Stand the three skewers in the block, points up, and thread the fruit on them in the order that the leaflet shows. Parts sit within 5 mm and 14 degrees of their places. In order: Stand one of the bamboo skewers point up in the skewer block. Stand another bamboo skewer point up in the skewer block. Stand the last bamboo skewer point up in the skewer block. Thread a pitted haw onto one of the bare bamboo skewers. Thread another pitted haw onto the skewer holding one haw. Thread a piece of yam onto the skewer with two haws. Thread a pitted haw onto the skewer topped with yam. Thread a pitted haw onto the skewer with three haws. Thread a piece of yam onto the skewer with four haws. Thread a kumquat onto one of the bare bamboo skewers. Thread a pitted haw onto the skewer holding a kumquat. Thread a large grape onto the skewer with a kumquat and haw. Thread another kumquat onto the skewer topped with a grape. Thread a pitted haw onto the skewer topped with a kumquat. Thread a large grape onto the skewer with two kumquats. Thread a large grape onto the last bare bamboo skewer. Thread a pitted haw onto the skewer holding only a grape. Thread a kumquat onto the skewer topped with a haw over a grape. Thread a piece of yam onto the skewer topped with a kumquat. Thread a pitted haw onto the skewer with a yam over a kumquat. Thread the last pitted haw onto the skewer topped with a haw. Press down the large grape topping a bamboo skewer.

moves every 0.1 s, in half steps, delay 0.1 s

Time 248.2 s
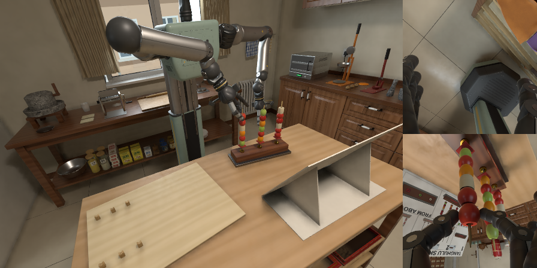C530 R535589434552584485527501596025t500477645i523586640m500520646r477587641e441501403 L595657552510599487454493411126t500576645i523426647m500426647r477426647e605521601

R497498500t500499500m500501500
hold
Rt500499500
Rt500499500m500501500
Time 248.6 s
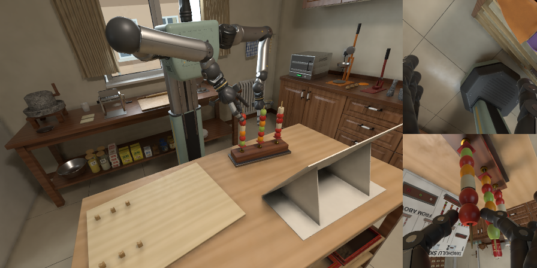C530 R535589434552584485527501596028t500476645i523586640m500521647r477587641e441501403 L595656552510599487454493411126t500576645i523426647m500426647r477426647e605521601

Rt500497500m500503500
Rt500493500i500505497m500508500r500505497
Rt500494500i500511493m500507500r500510493
Rt500496500i500513492r500511492
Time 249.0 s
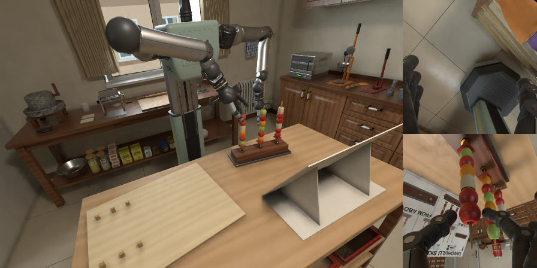C530 R535589434552584485527501596040t500470645i523593636m500528647r477593637e441501403 L595656552510599487454493411126t500576645i523426647m500426647r477426647e605521601

Ri500510493r500510492
Ri500506495r500507494
Ri500503497r500505496
hold
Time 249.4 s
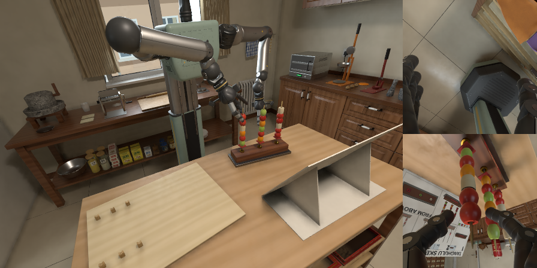C530 R535589434552584485527501596042t500469645i523601630m500529647r477602630e441501403 L595656552510599487454493411126t500576645i523426647m500426647r477426647e605521601

R497496500i500502499
R502488499
R507476500
R515462504501500502500
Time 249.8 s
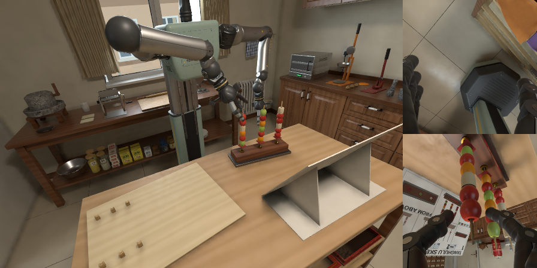C530 R537585433552584485527500596042t500469645i523603629m500529647r477602629e442500403 L594656552510599487454493411126t500576645i523426647m500426647r477426647e605521601

R521452504501500504500
R519456505504500512500
R517462510506500518500
R513468518507500525500
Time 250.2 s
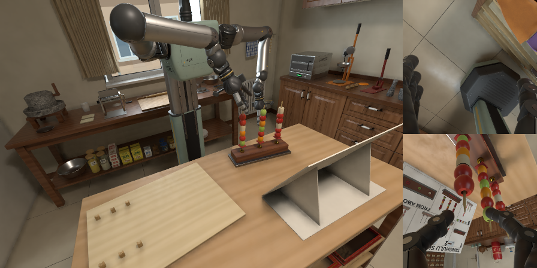C530 R541577435543589488527500596042t500469645i523603629m500529647r477602629e448492406 L595656552510599487454493411126t500576645i523426647m500426647r477426647e605521601

R511472524507500530500
R509472528507500530500e564458532
R506474528509500528500e561462534
R506474528509500528500
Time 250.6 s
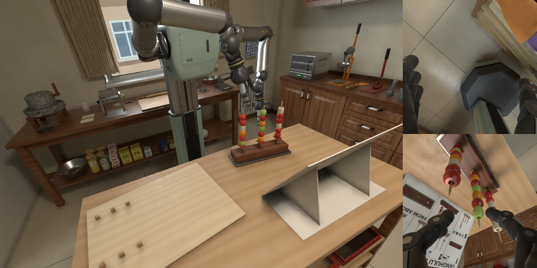C530 R543571441522597494527500596042t500469645i523603629m500529647r477602629e462483412 L595656552510599487454493411126t500576645i523426647m500426647r477426647e605521601

R506474528509500528500e561464544
R506476528508500527500e560456552
R506476528507500525500e554456554
R504478525503500518500e541464547
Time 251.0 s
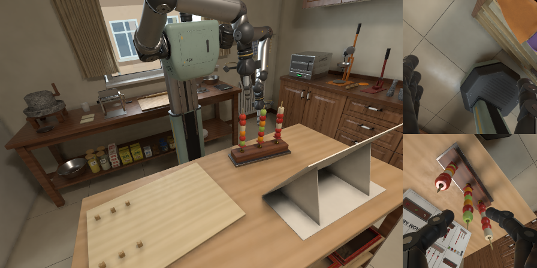C530 R545567447505600499527500596042t500469645i523603629m500529647r477602629e473474423 L595656552510599487454493411126t500576645i523426647m500426647r477426647e605521601

R502480519503500510500e525476533
R497488510e512488516
hold
hold
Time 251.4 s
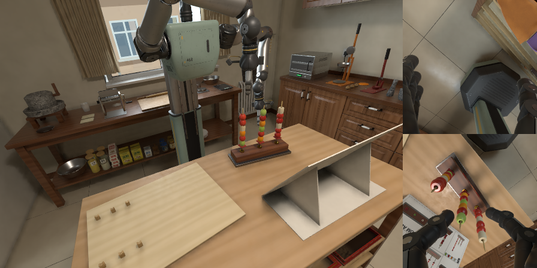C530 R545564449500600500527500596042t500469645i523603629m500529647r477602629e476471427 L595656552510599487454493411126t500576645i523426647m500426647r477426647e605521601

hold
R498502491498500497500
R497506480497500492500
R493510470496500485500
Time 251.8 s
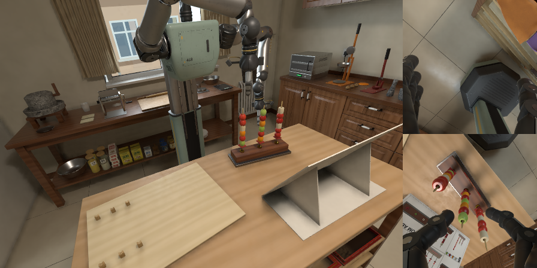C530 R545565447502600499527501596042t500469645i523603629m500529647r477602629e475471425 L595657552510599487454493411126t500576645i523426647m500426647r477426647e605521601

R486512465495500476500
R482516463493500470500
R482520466491500469500
R483526470491500469500
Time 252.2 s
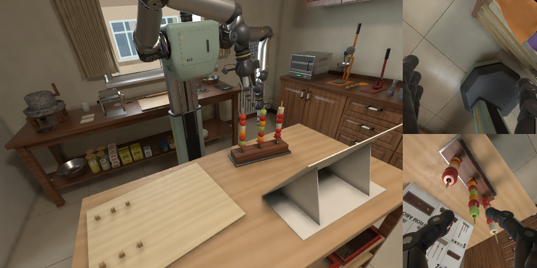C530 R543569439522597494527500596042t500469645i523603629m500529647r477602629e462475417 L594656552510599487454493411126t500576645i523426647m500426647r477426647e605521601

R483530478491500469500
R484534485491500469500
R483536490491500472500
R480538493492500473500e459540476
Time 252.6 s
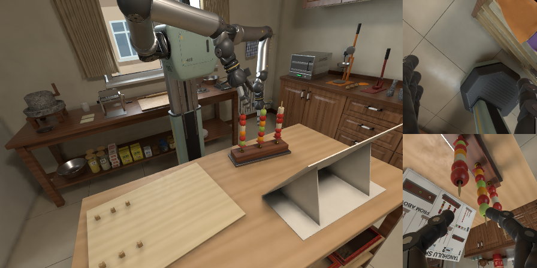C530 R541576435543590488527500596042t500469645i523603629m500529647r477602629e450483409 L595656552510599487454493411126t500576645i523426647m500426647r477426647e605521601

R479538496493500478500
R478540497496500485500
R477544500t500502500m500498500
R481536502t500505500m500494500
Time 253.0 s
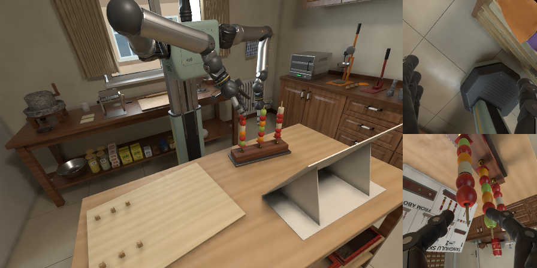C530 R536587434553584485527500596040t500470645i523603629m500528647r477602629e444491405 L594656552510599487454493411126t500576645i523426647m500426647r477426647e605521601

R486526501t500509500
R491510502t500505500m500495500
R496502501t500505500m500494500
Rt500501499m500497499
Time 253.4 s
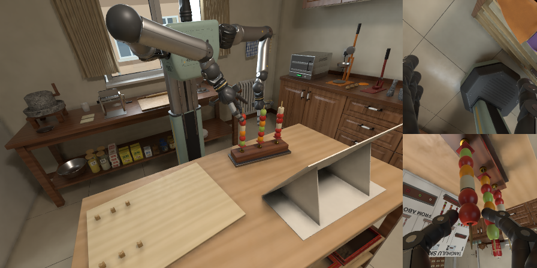C530 R535589434553584485527500596028t500476645i523603629m500522647r477602629e443494404 L595656552510599487454493411126t500576645i523426647m500426647r477426647e605521601

Rt500502499i500498502m500497499r500499501
Rt500502499i500497503r500498502
hold
Rt500502500
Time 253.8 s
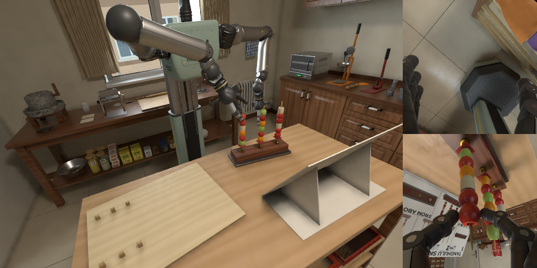C530 R535589434553584485527500596026t500477644i523600631m500521646r477601631e443494404 L595656552510599487454493411126t500576645i523426647m500426647r477426647e605521601

Rr500499501
R496498498
R498498494
R498498494
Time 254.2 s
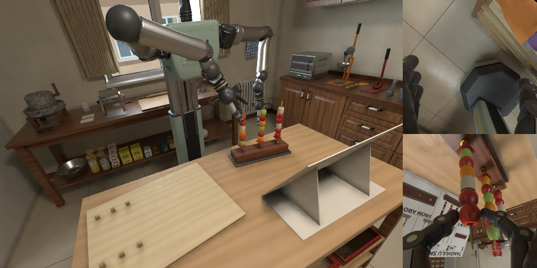C530 R535589433552584485527500596026t500477645i523600632m500521646r477600632e443494404 L595656552510599487454493411126t500576645i523426647m500426647r477426647e605521601

R498498494
hold
hold
R497500502
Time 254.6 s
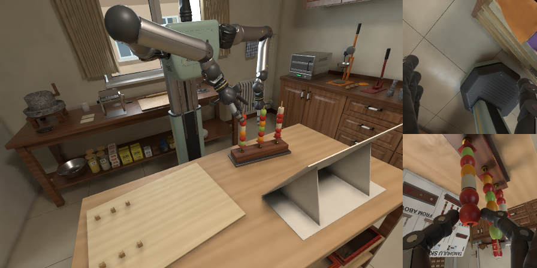C530 R535589433553584485527500596026t500477645i523600632m500521646r477600632e442495404 L595656552510599487454493411126t500576645i523426647m500426647r477426647e605521601

R496500505
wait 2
Rt500501500m500499500
Rt500499500m500501500
hold
Rt500498500m500501500
Rm500502500
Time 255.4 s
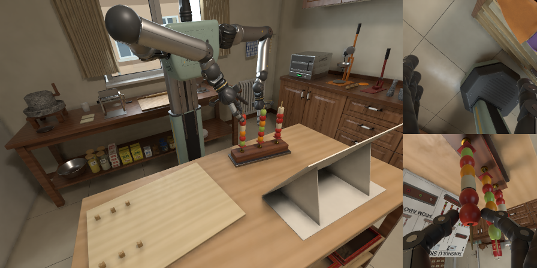C530 R535589433552584485527500596029t500476645i523600632m500522646r477600632e443495404 L595656552510599487454493411126t500576645i523426647m500426647r477426647e605521601

Rt500497500m500503500
Rt500494500i500501499m500507500r500501499
Rt500494500i500502498r500502498
hold
Ri500503497r500503497
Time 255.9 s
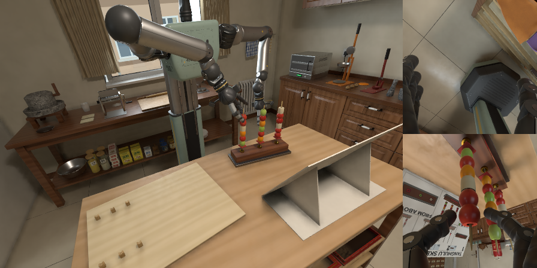C530 R535589433552584485527500596042t500470645i523599632m500529647r477599632e443495404 L595656552510599487454493411126t500576645i523426647m500426647r477426647e605521601

Ri500504496
Rr500504496
Ri500503498
Rr500503498
Ri500504497
Ri500502498r500503497
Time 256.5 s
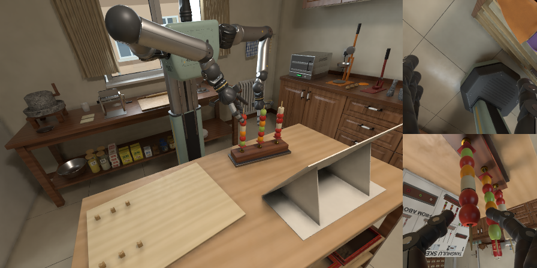C530 R535589433552584485527500596042t500469645i523601631m500529647r477601631e443495404 L595656552510599487454493411126t500576645i523426647m500426647r477426647e605521601

R496496501
R488492504i500501499r500501499
R480484510
R477468523500502500500e496468508
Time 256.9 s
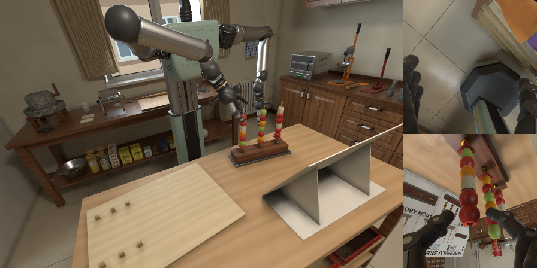C530 R534588434552584485527500596042t500469645i523601631m500529647r477603629e441494404 L595656552510599487454493411126t500576645i523426647m500426647r477426647e605521601

R478452537500504500500t500502500i500502498m500498500e510450517
R496448548500512500500i500500499m500497500r500499501
R520454553500520500500i500499500r500497503
R546468548498524501500i500502498r500500501
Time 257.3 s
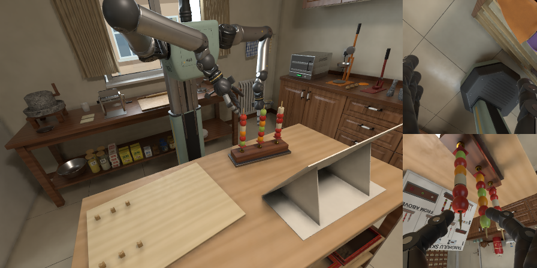C530 R532579442552584482533500594039t500470645i523600632m500528647r477602629e450482410 L594656552510599487454493411126t500576645i523426647m500426647r477426647e605521601

R564486534498526501500m500501500r500501499
R571508514500526500500i500506494m500501500r500501499e605492546
R569524495500526500500i500504496e591512537
R557534479500520500500i500504496r500502498e565526523
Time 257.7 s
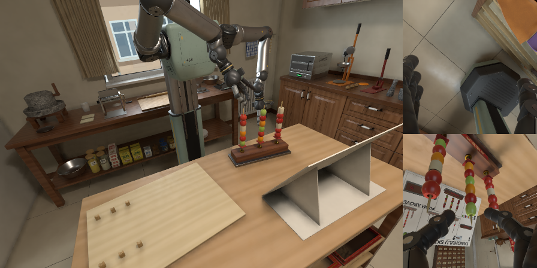C530 R547578447547584472550501586039t500471645i523599632m500527647r477601631e474479420 L595657552510599487454493411126t500576645i523426647m500426647r477426647e605521601

R545536471499514498500
R535532471500508497500i500504496
R526526475t500502500i500504497m500498500r500502498
R517518482t500505500m500495500
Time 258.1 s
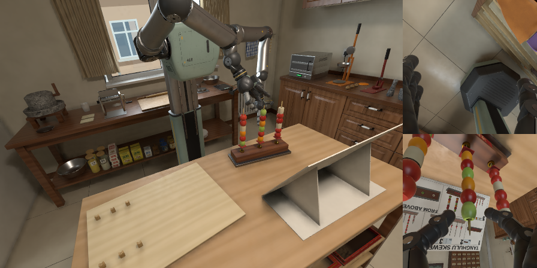C530 R557586441544584468558500581038t500471645i523599632m500527647r477601631e480486420 L595656552510599487454493411126t500576645i523426647m500426647r477426647e605521601

R512512486t500509500m500492500
R504506492t500505500m500495500
Rt500505500m500495500
Rt500505500m500495500
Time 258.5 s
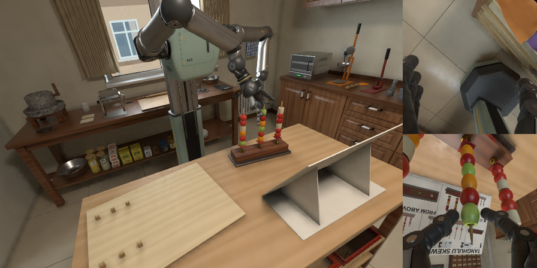C530 R559588439544584468558500581025t500478645i523603629m500521647r477600631e480488420 L595656552510599487454493411126t500576645i523426647m500426647r477426647e605521601

Rt500502499i500498501m500498499r500501499
Ri500497502m500498499
Rt500502499i500496503m500497499r500500499
Rt500502500
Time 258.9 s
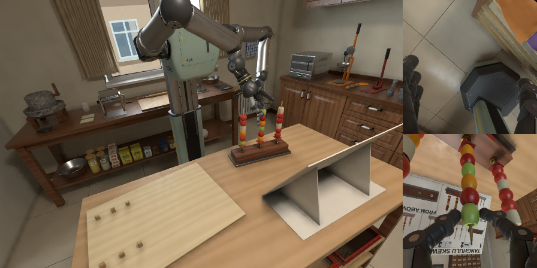C530 R559588439544584468558500581022t500479644i523600631m500519646r477599633e480488420 L595656552510599487454493411126t500576645i523426647m500426647r477426647e605521601

Rr500501499
R495498504i500498502
R492500506
R490498507
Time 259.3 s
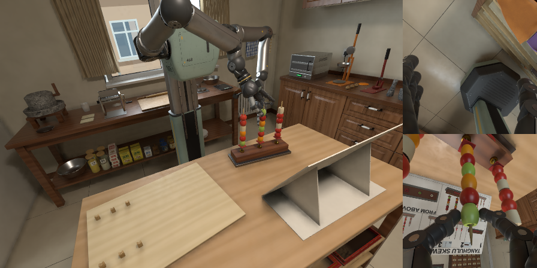C530 R559588439544584468558500581022t500479645i523598633m500519646r477597634e480488420 L595656552510599487454493411126t500576645i523426647m500426647r477426647e605521601

R491498504
hold
hold
R498500501
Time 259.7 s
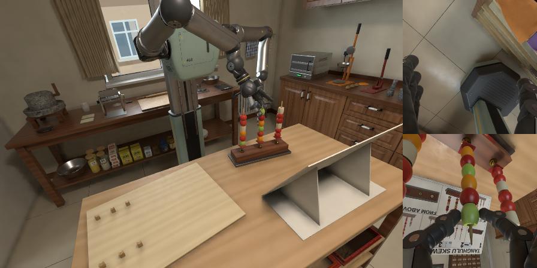C530 R558588440544584468558500581022t500479645i523597634m500519646r477597634e480487420 L595656552510599487454493411126t500576645i523426647m500426647r477426647e605521601

R500498500
R500498500
Rm500498500r500502498
Rt500501500m500499500r500501499
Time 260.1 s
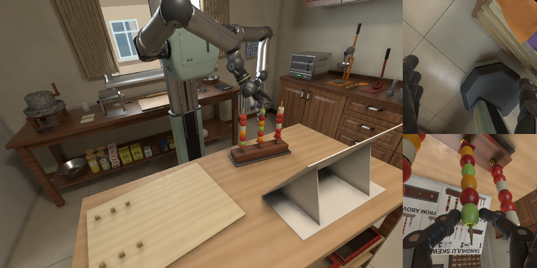C530 R558588439544584468558500581022t500479645i523597634m500519646r477597634e480488420 L595656552510599487454493411126t500576645i523426647m500426647r477426647e605521601

Rt500499500m500501500r500501500
hold
Rt500498500m500501500
Rm500501500r500501500
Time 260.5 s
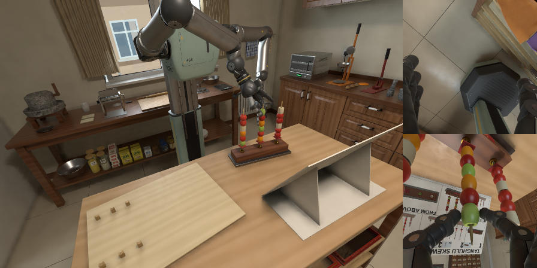C530 R558588439544584468558500581024t500478645i523597634m500520647r477596634e480488420 L595656552510599487454493411126t500576645i523426647m500426647r477426647e605521601

Rt500496500m500503500r500498502
Rt500493500i500502498m500507500r500502498
Ri500504497r500504497
Ri500505496
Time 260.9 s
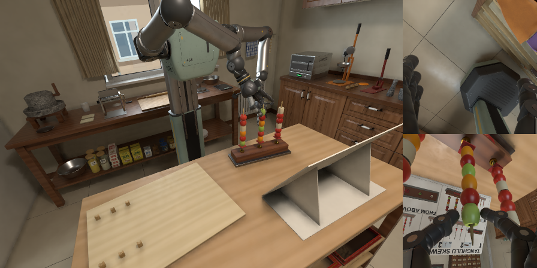C530 R558588439544584468558500581032t500474645i523598633m500524647r477596635e480488420 L595656552510599487454493411126t500576645i523426647m500426647r477426647e605521601

Rr500504497
Rr500504496
Ri500501499r500504496
Ri500502498
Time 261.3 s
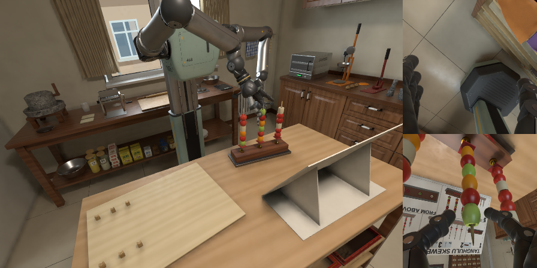C530 R558588439544584468558500581038t500471645i523601631m500527647r477600632e480488420 L595656552510599487454493411126t500576645i523426647m500426647r477426647e605521601

hold
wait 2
Ri500503497
R496496501
R494486505
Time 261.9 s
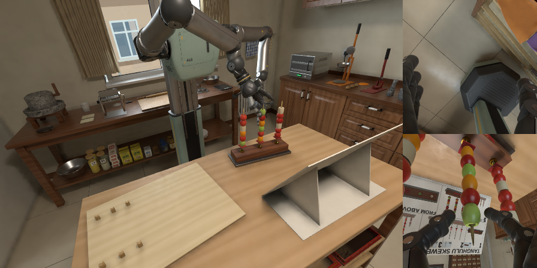C530 R558588439544584468558500581038t500471645i523601631m500527647r477602629e480487420 L595656552510599487454493411126t500576645i523426647m500426647r477426647e605521601

R492474509
R490460513500502500500e500470513
R490454517501504502500e500464517
R495458516505510504500
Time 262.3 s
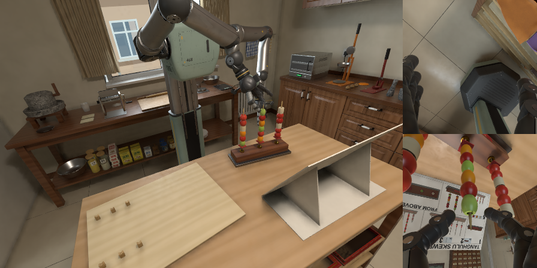C530 R557580442544584468559500580038t500471645i523601631m500527647r477602629e479482422 L595656552510599487454493411126t500576645i523426647m500426647r477426647e605521601

R497466512508518507500
R500470510509524508500
R503470510512526509500
R504470512512526509500
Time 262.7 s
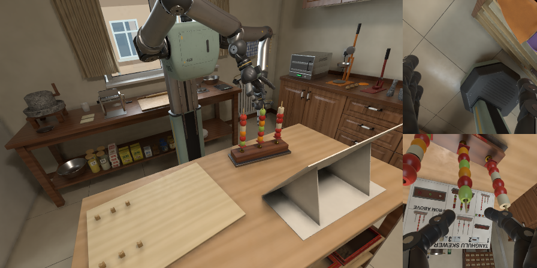C530 R557574444534589468572498570038t500471645i523601631m500527647r477602629e482478426 L595656552510599487454493411126t500576645i523426647m500426647r477426647e605521601

R504472512512528509500e523476533
R506472511512528509500e520464543
R507470512512526509500e518464544
R506470515512526509500e517468542
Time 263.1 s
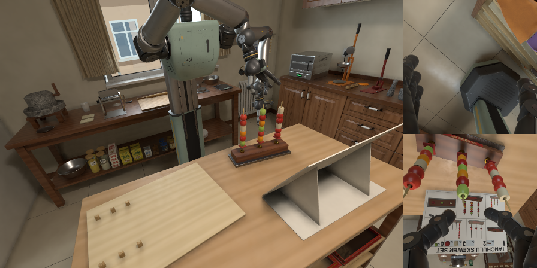C530 R559568447521593470584498554038t500471645i523601631m500527647r477602629e485471434 L594657552510599487454493411126t500576645i523426647m500426647r477426647e605521601

R505470514512528509500e518480534
R504472512512526509500e518492527
R505474514510524507500e517490530
R506476511508518504500e513484530
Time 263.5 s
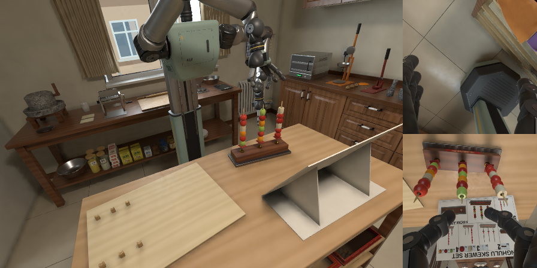C530 R561561450509597476594500534038t500471645i523601631m500527647r477602629e489468440 L595656552510599487454493411126t500576645i523426647m500426647r477426647e605521601

R503478510504510502500e509484526
R499486508501504502500e506492515
Re506500508
hold
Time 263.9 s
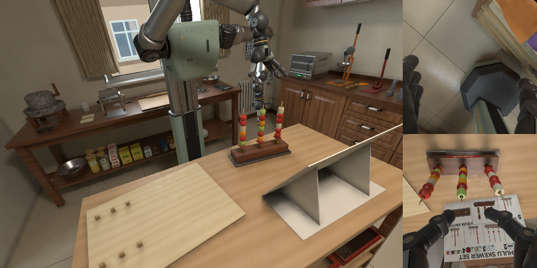C530 R561559452507597477595501531038t500471645i523601631m500527647r477602629e489465444 L594656552510599487454493411126t500576645i523426647m500426647r477426647e605521601

hold
hold
hold
hold
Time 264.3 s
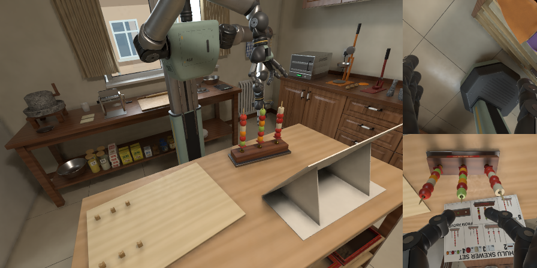C530 R562559451507597477595501532038t500471645i523601631m500527647r477602629e489465444 L595656552510599487454493411126t500576645i523426647m500426647r477426647e605521601

R496498501
hold
hold
hold
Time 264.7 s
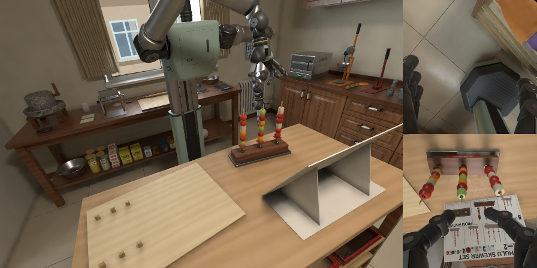C530 R561559451507597477595501532038t500471645i523601631m500527647r477602629e489465444 L595656552510599487454493411126t500576645i523426647m500426647r477426647e605521601

hold
hold
hold
hold
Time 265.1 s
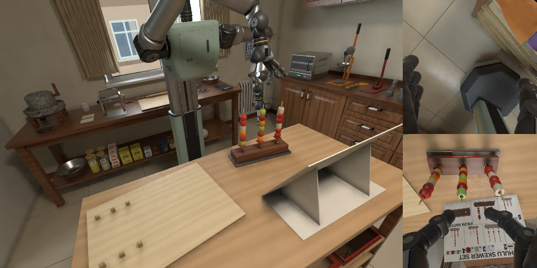C530 R561559451507597477595501532038t500471645i523601631m500527647r477602629e489465444 L595656552510599487454493411126t500576645i523426647m500426647r477426647e605521601

done
